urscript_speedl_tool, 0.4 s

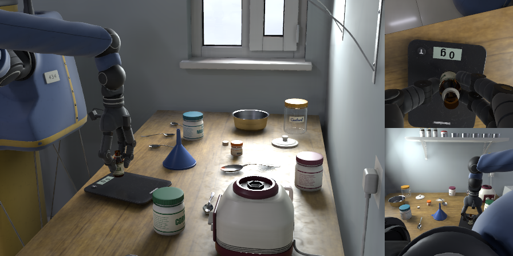R -236 536 1358, -1 100 0, 45 0 89, 22, tips 0 -24 176, 15 20 178, -15 20 178. Base. Camera 618, -1 30 95, 100 2 0

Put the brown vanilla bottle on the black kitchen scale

speedl(in_tool([0.001, 0.000, 0.045, 0.00, 0.00, 0.00]), a=5)
rq_move(243)
set_thumb([0.000, -0.008, 0.004])
set_index([0.000, 0.006, 0.004])
set_middle([0.000, 0.007, 0.004])
set_base([0.000, 0.000, -0.002])
